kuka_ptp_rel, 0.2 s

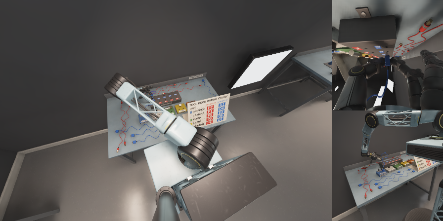R joints -30 79 -21 68 -30 68 55, 782 19 959, -11 -84 -54, 98 -19 9, 6, tips 0 -16 175, 30 95 177, 0 13 178, -30 95 176. Torso joints 756. Camera 4 176 1893, 49 -21 -85, -40 -92 0

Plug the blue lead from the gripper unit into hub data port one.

PTP_REL {A1 -0.02, A2 0.07, A3 0.02, A4 -0.04, A5 0.03, A6 0.01, A7 0.02}
GRIP(0.0)
